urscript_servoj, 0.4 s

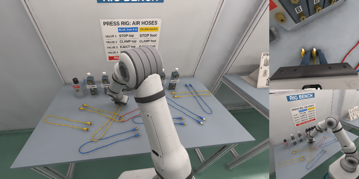R joints -25 30 112 -43 28 87, 591 170 815, 38 -18 -91, -42 -91 0, 27. Torso joints 390. Base. Head -6 40. Camera 8 141 1431, 76 -8 -64, -10 -99 0
servoj([-0.4401, 0.5310, 1.9480, -0.7565, 0.4935, 1.5219])
rq_move(191)
set_torso([0.390])
set_base([0.000, 0.000, 0.0000])
set_head([-0.1030, 0.6968])

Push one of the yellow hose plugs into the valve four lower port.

servoj([-0.4400, 0.5315, 1.9478, -0.7569, 0.4927, 1.5225])
rq_move(255)
set_base([0.000, 0.000, 0.0006])
set_head([-0.1019, 0.6976])
